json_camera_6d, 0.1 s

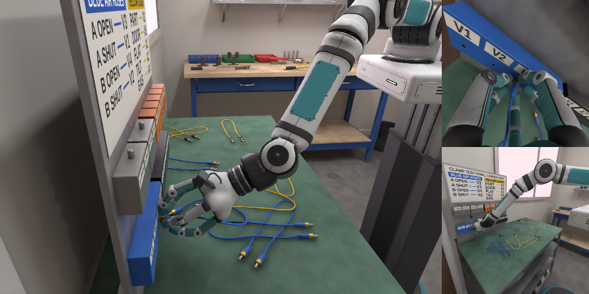R -103 146 589, -87 48 13, 5 -19 98, 28, tips 0 -22 147, 21 -7 147, 13 18 147, -13 18 147, -21 -7 147. Base. Camera 520, 1 -90 -45
{"arm": {"position": [-0.103, 0.146, 0.589], "rotation": [-0.499, -0.856, -0.139, 0.047, -0.187, 0.981], "gripper": 0.028, "thumb": [0.000, -0.022, 0.147], "index": [0.021, -0.007, 0.147], "middle": [0.013, 0.018, 0.147], "ring": [-0.013, 0.018, 0.147], "little": [-0.021, -0.007, 0.147]}, "base": [0.000, 0.000, 0.000]}

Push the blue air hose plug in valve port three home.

{"arm": {"position": [-0.099, 0.145, 0.588], "rotation": [-0.499, -0.855, -0.139, 0.047, -0.187, 0.981], "gripper": 0.034, "thumb": [0.000, -0.026, 0.147], "index": [0.025, -0.008, 0.147], "middle": [0.016, 0.021, 0.147], "ring": [-0.016, 0.022, 0.147], "little": [-0.025, -0.009, 0.147]}, "base": [0.000, 0.000, 0.000]}
